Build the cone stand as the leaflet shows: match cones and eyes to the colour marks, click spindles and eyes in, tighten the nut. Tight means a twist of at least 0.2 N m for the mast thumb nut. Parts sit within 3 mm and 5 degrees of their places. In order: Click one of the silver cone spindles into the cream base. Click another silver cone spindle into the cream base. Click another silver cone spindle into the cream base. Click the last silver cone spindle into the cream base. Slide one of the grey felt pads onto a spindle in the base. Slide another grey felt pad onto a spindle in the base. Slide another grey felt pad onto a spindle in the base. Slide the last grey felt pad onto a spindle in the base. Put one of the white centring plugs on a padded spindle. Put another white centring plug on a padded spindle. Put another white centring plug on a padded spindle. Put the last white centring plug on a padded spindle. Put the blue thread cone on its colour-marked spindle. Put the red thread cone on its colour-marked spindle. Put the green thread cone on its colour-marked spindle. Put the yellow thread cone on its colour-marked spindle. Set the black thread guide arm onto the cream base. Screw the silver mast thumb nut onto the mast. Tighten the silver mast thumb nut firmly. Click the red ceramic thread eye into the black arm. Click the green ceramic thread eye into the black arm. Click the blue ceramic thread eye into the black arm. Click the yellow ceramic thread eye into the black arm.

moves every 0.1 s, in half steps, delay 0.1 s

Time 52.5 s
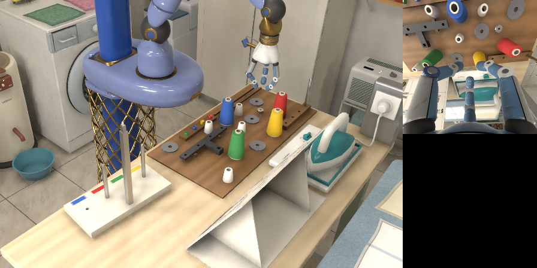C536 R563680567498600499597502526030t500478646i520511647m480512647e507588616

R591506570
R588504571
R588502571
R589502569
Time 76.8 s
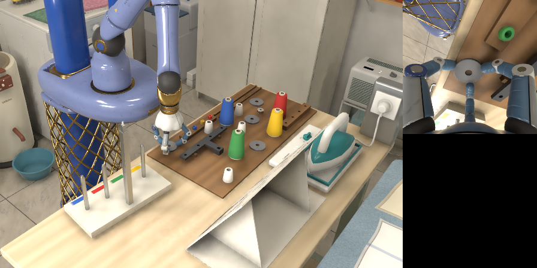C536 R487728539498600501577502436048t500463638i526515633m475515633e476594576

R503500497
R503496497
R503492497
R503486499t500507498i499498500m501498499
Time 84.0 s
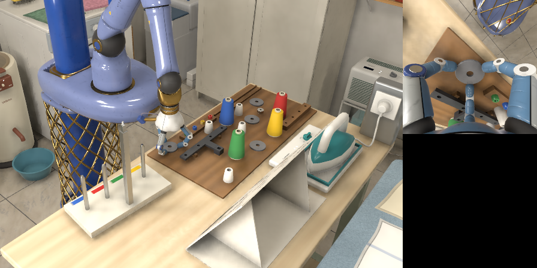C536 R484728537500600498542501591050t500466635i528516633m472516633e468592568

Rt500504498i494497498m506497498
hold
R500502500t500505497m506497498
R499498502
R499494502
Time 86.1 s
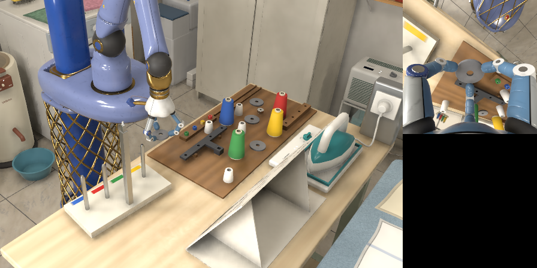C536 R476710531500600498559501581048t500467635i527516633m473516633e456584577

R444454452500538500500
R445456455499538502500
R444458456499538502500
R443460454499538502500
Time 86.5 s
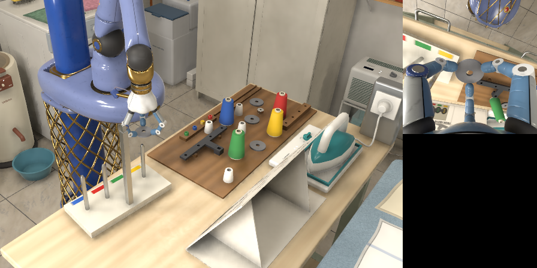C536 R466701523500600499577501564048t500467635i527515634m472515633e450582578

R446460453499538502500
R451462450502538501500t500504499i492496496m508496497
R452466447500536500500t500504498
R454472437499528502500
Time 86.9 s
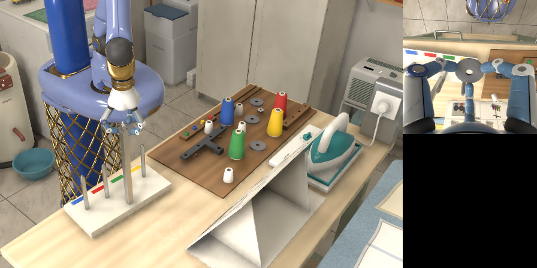C536 R454692512500600499593501537047t500467635i527515633m473514633e447582577

R455478428499518502500
R457482412500510500500
R457488401
R460494396e519544419
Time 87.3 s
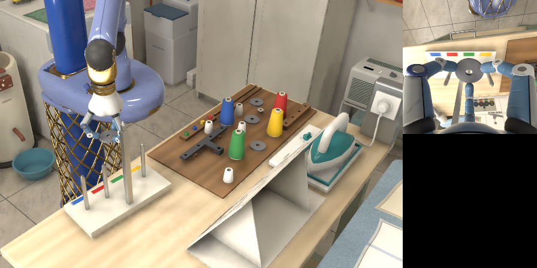C536 R444687496499600500597501526047t500467635i526515633m473514633e449585568

R462498395
R465498392
R467502394
R473520416
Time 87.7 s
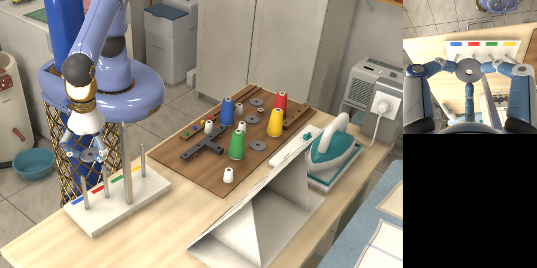C536 R436686474499600501597501526047t500467635i526515633m473515633e451596550

R480536441
R490526470
R497510490
hold
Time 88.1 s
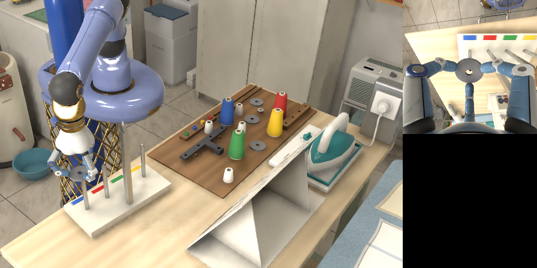C536 R433692463499600500597501526047t500467635i526515633m473515633e448606538

Rt500505497i494496497
hold
hold
R504506501
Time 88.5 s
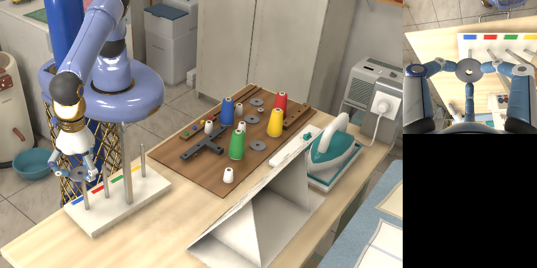C536 R433692463499600499597501526047t500466635i527515633m473515633e448606538

R506516500
R504528500
R502538501
R501558503
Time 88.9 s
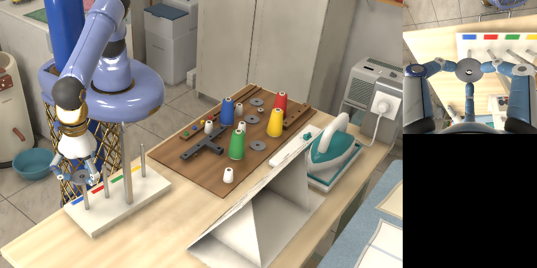C536 R434696463499600499597501526047t500466635i527514633m474515633e449606538

R502574501
R502574501e512528481
R500566500m506495497
R500550500
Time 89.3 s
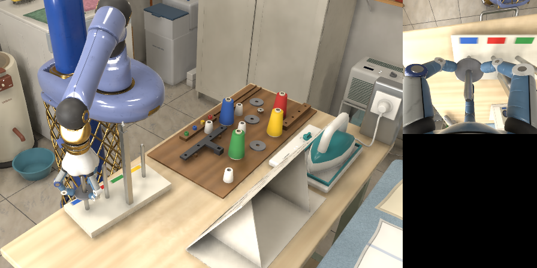C536 R434710463499600500597501526047t500466635i527514633m474515633e450611534

R500534500
R500516500
hold
R500500500
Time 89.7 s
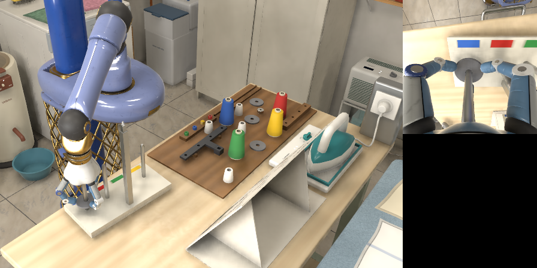C536 R434716463499600500597501526047t500466635i527514633m474514633e450615532

hold
Rt500504499i496497498m504496498
Rt500501499i498499499m502499499
Rt500499501i501500500m499500500
Rt500498502i501501500m499501500
Ri502502500m498502500
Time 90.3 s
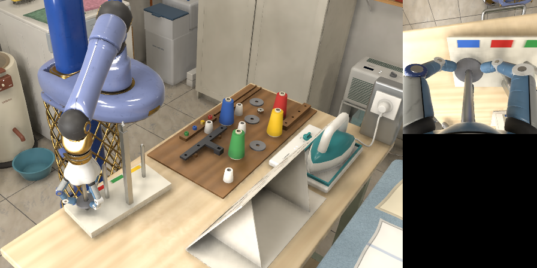C536 R434717463499600499597501526047t500465635i527514633m474514633e450615532

Rt500496505i506504506m494504506
Rt500496507i508505509m492505509
Rt500496505i506504508
Rt500499502m497502504
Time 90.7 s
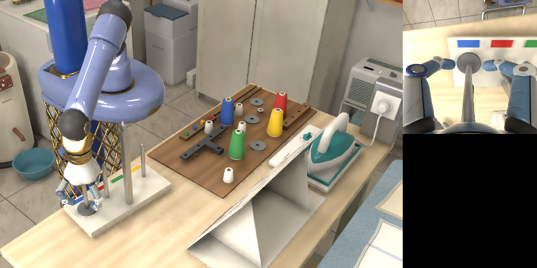C536 R434717463499600499597501526059t500461640i532518638m468518638e450615532

Rt500499500
Rt500498501
Rt500500499
hold
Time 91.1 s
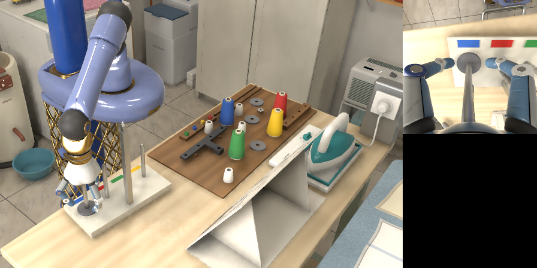C536 R434717463499600499597501526065t500459643i535520642m465520642e450615532

hold
R500462500
R499422502
R500394504
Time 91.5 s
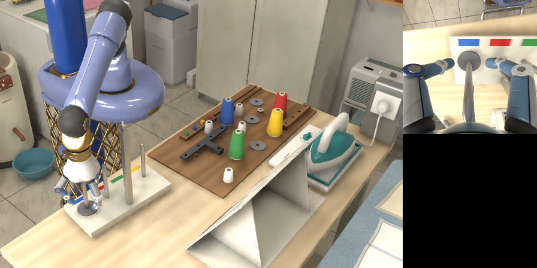C536 R434711463499600499597501526064t500460642i535520642m465520642e450613532

R503392510t500502498i498499498m502499498
R509400532t500503499i496498499m504498499
R518418559t500502498i499499498m502499498e510442566
R526454586t500502500i497499500m503499500
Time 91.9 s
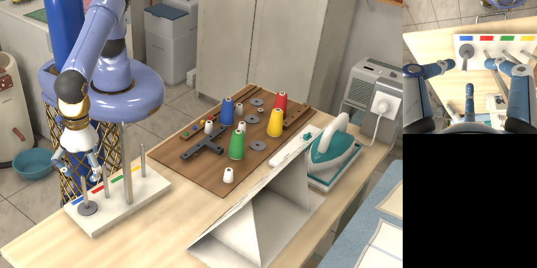C536 R435690468499600499597501526059t500462640i532519641m467519641e449603541

R533486601t500500499i501501499m499501499
R534504610t500499500
R538510612
R548512607
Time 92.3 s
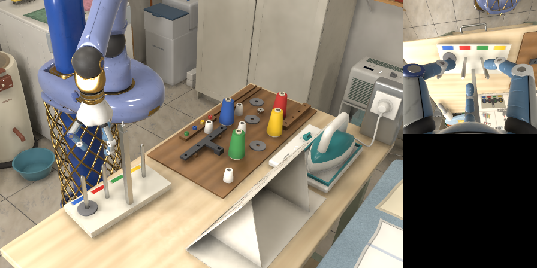C536 R442687488499600498597501526059t500462640i533519640m467519640e451590559

R561510602
R574510590
R586512577
R596512562502502501500
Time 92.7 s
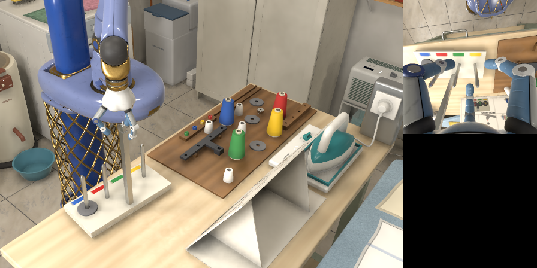C536 R455689508499600498597501526061t500462640i533519640m467519640e448583574

R602510547502504501500
R607508540e536506512
R610506537503502499500e543508511
R613508536501502498500
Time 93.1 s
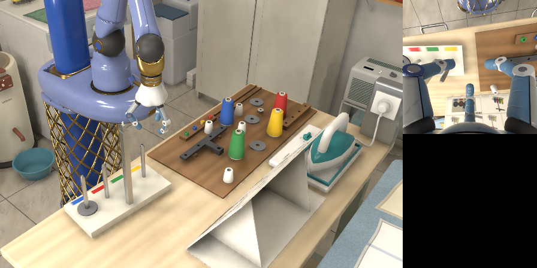C536 R477691518498600499597502524061t500462640i533519640m467519640e452582579

R612510538501502498500
R612510538501502498500
R610508537501502498500
R611508535501502498500
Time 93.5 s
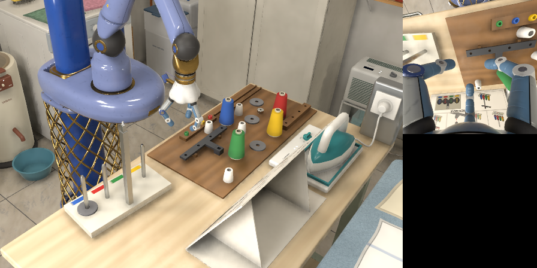C536 R500693526498600499598502522061t500462640i533519640m467519640e462585581

R609508535499502497500
R607508534499502497500
R607508534501502498500
R608510532501504498500
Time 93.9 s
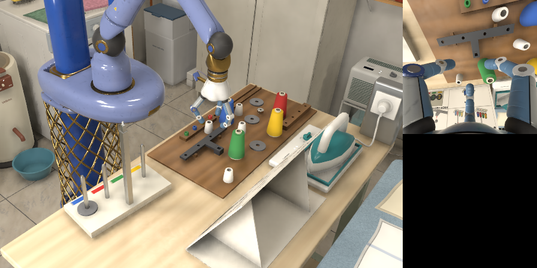C536 R523695533498600499598502520061t500462640i533519640m467519640e473591582

R610512531
R608514532499502497500e563550510
R606520531499502497500
R593544531
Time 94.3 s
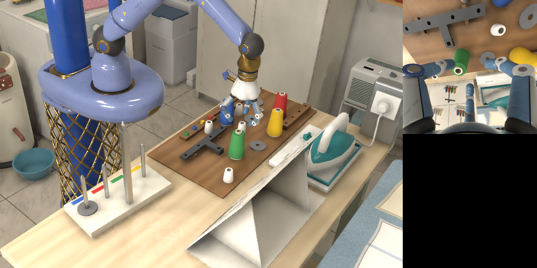C536 R546697540498600499598502518061t500462640i533519640m467519640e486600583

R574570525501502498500
R544580515
R517574505
R502544501
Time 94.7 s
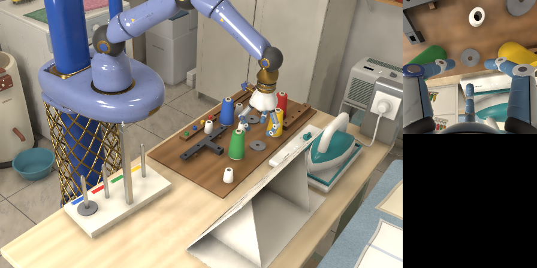C536 R560711545498600500598502517061t500462640i533519640m467519640e498613583

R498516499
hold
hold
hold
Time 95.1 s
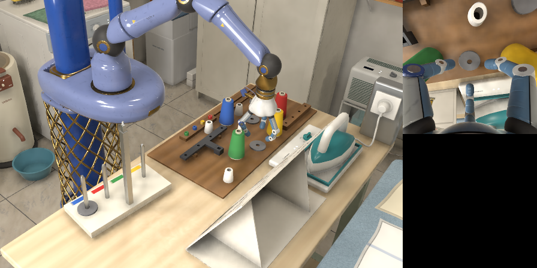C536 R560715545499600500598501517061t500462640i533519640m467519640e500615582

R501518496
R501536496
R501550496
R500552500
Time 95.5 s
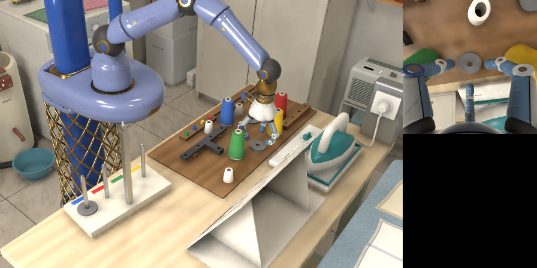C536 R560720544499600500598501517061t500462640i533519640m467519640e501617582

R499542502
R499528502t500502498i497498497m503498497
R500516500t500505494i496497494m505497494
R500512500i495497494m505497494
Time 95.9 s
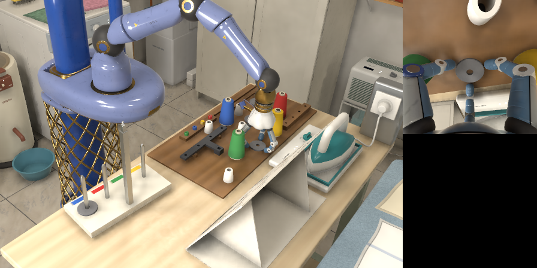C536 R560727544499600499598501517058t500463638i532519638m468519638e503621580

R503510499i496498496m504498496
R502506501i500501500m500501500
R500506500t500500504i497499500m503499500
Rt500501505i495497499m505497499
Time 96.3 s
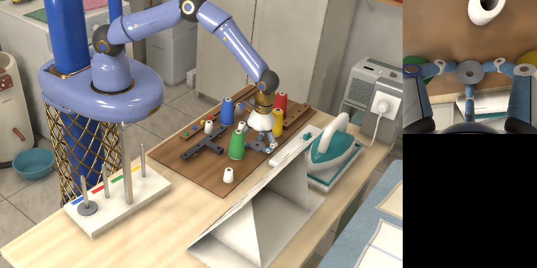C536 R560729544499600499598501517051t500466634i529517634m471517634e503622580

R502506501500500500500t500501504
Rt500503500i493496496m507496496
Ri494497496m506497496
R502508501
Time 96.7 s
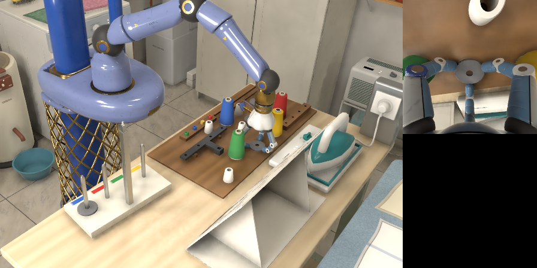C536 R560728544498600499598502517049t500466636i528515633m473515633e503622580

R502506501
R502502501i496499499m504498499
R502500501
R502496501
R502488501
R500482500t500505498i496497498m504497498
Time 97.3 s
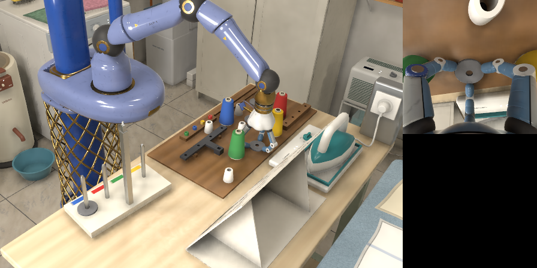C536 R560728544498600499598502517048t500466636i527515633m473515633e503622580

R500476500m505497498
R500476500
R500484500
R500492500
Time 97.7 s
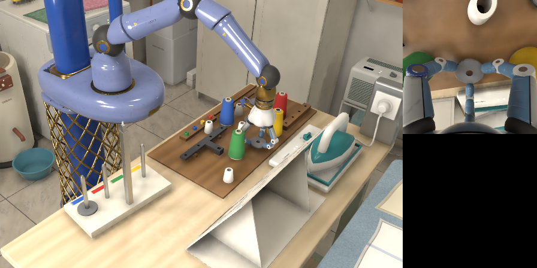C536 R560724544499600499598501517048t500467635i527516633m473516633e502620581

Rm505496498e503502508
hold
hold
R499466497
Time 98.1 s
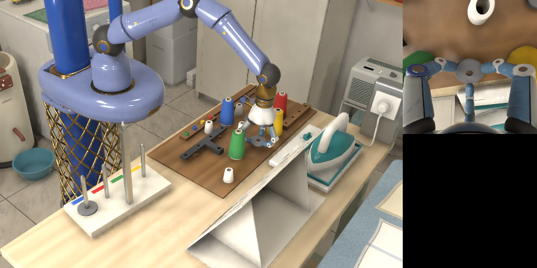C536 R560723544499600499598501517048t500467635i527516633m473515633e502619582

R497430497
R488404497
R478398496i497496499
R454412482
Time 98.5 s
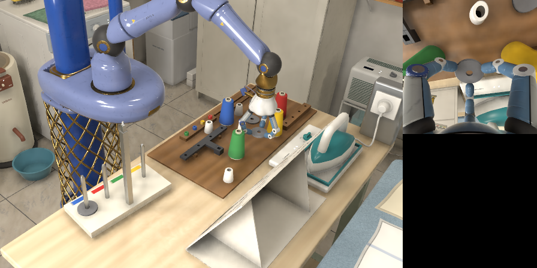C536 R559711544499600499598501517048t500467635i527516633m473515633e498613583

R428436469499498502500
R410460462
R400476460i493497497m507497497
R396486459502498501500t500502497i494498497m505498498
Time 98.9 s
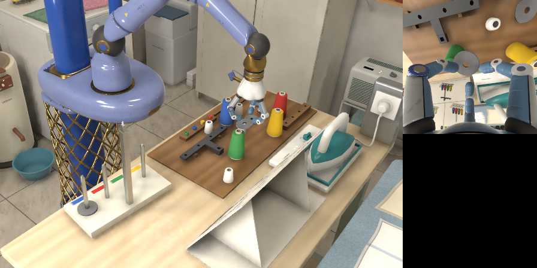C536 R546697538499600499598501518040t500470634i525512632m477513631e487601583

R393488455t500505499i499501501m500501502e449462493
R393490455501498503500t500507499i498500502m502499502
R397492457499498502500t500505500i498499502
R398492458499498502500t500504500m503498501
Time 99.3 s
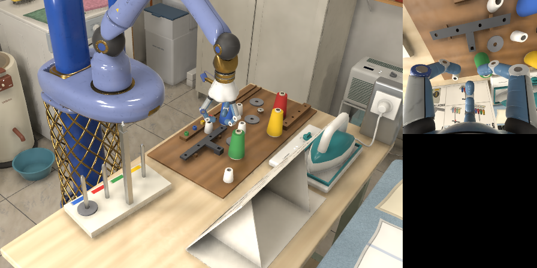C536 R524694530500600499598500520033t500475633i521512632m479512632e476592581

R398488458t500504500i496498500m504498500
R397488457501498503500i496498500m504498500
R397488455t500504500i496498500m504498500
R397488455499498502500t500504500i496498500m504498500
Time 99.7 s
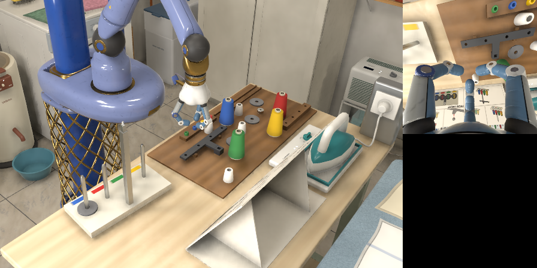C536 R502692521500600499598501521024t500480633i517510632m483510632e465587578

R397488457499498502500t500504500i496498500m504498500
R397486457499498502500t500504500i496498500m504497500
R397486455t500504500i496498500m504497500
R397486457499498502500t500504500i496498500m504497500
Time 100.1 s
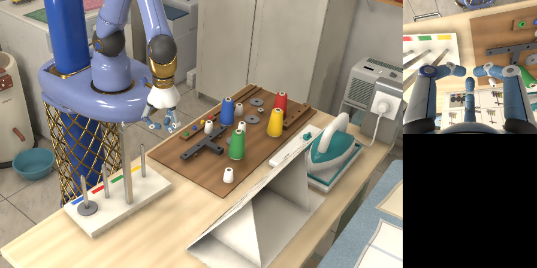C536 R483690513499600499597501522015t500484633i513508632m487508633e457585576

R396488459t500504500i496498500m504498500
R398488458500498500500t500505500i496497500m504498500
R398488453500498500500t500505500i496497500m505498500e487506473
R398488453499498502500t500505500i496497500m504498500
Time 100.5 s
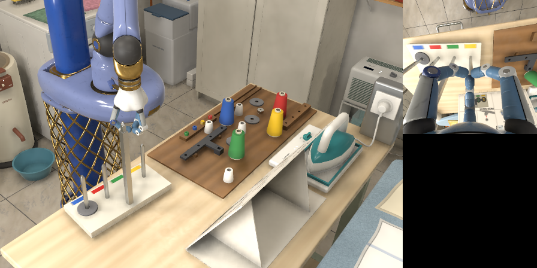C536 R459687503500600499597501524004t500489633i508505632m492504633e450584572

R406488454499498502500t500505500i496498500
R423486439499498502500t500503498i496498497m504498497
R447486423t500505496i493496494m508496494
R500496418t500506496i492495494m508495494
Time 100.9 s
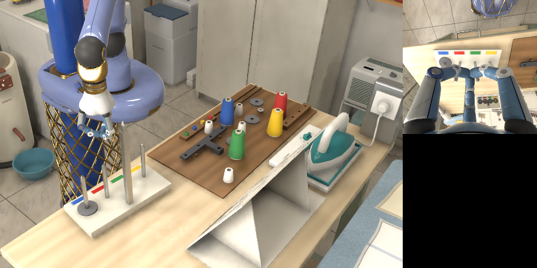C536 R441684494499600499597501525000t500493634i507504634m493504634e448587564

R543510424t500506496
R549536446
R533556470i493496495
R514542486
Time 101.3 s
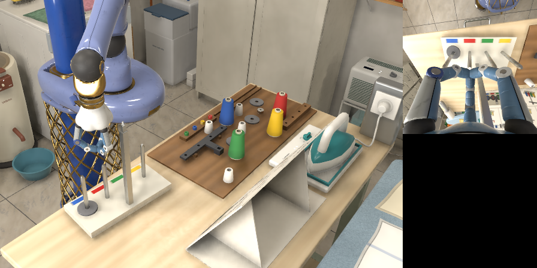C536 R443686477498600500597502526000t500493633i506503633m494504634e452595551

R506516496
hold
hold
R492480525
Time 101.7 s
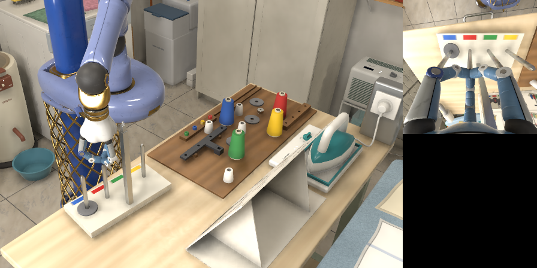C536 R445691475499600499597502525000t500493633i506503633m494504634e453598549

R482464551t500498500i501501500m500499499
R477468579t500484504i515509505m485508504e484452569
R483486598t500474506i524514506m476513506e482452579
R515500603502496501500t500475505i524514506m475514506
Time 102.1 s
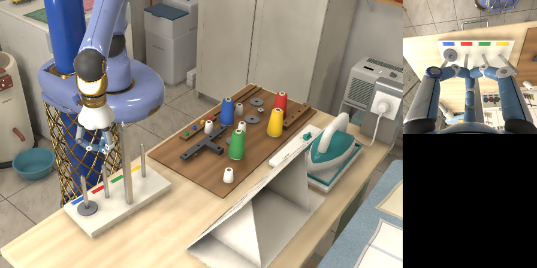C536 R442687484499600498597501525004t500489634i509505634m492505634e451591558

R547506598502494501500t500484502m483510503
R576510580502490501500
R593512565502488501500i503502500
R601512555502488501500
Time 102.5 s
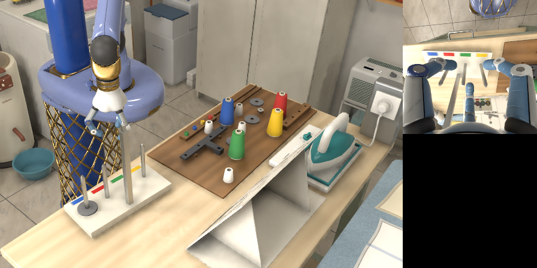C536 R450687504499600498596502529056t500464639i531518640m468518640e448583573

R600514552503490499500
R602512551503490499500
R604512552503490499500t500498501
R600514551501490498500
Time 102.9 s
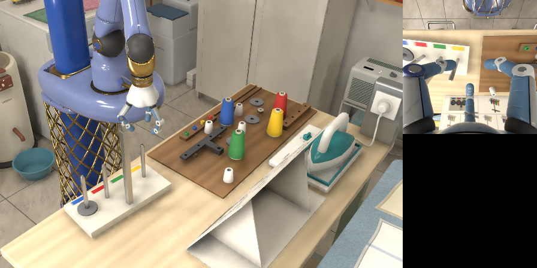C536 R471690515499600499593502537059t500464639i533519640m467519640e451582578

R598518552501490498500
R602516551501490498500
R604512548500490500500e547514512
R604510548500490500500
